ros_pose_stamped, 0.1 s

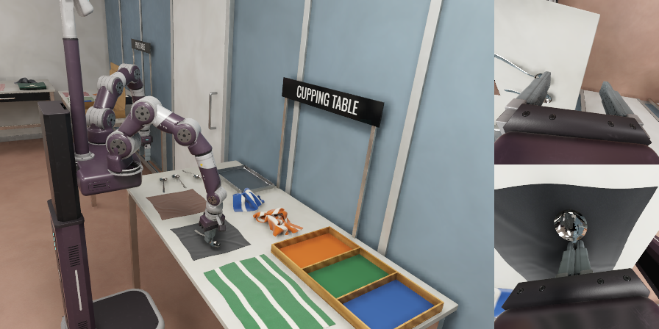R 341 -359 24, -2 21 -98, -99 -12 0, 5. L 329 425 132, 0 0 -100, 0 100 0, 94. Base. Camera -288 -1559 885, 52 78 -36, 84 -53 6
right_pose: {position: {x: 0.3408, y: -0.3590, z: 0.0237}, orientation: {x: -0.743, y: 0.661, z: 0.078, w: 0.071}}
right_gripper: {position: 0.0050}
left_pose: {position: {x: 0.3289, y: 0.4250, z: 0.1320}, orientation: {x: 0.000, y: -1.000, z: 0.001, w: 0.001}}
left_gripper: {position: 0.0940}
base: {forward: 0.0000, left: 0.0000, turn_left: 0.000}

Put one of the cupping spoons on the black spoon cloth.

right_pose: {position: {x: 0.3400, y: -0.3593, z: 0.0198}, orientation: {x: -0.743, y: 0.661, z: 0.076, w: 0.070}}
right_gripper: {position: 0.0003}
left_pose: {position: {x: 0.3288, y: 0.4251, z: 0.1320}, orientation: {x: 0.000, y: -1.000, z: 0.001, w: 0.001}}
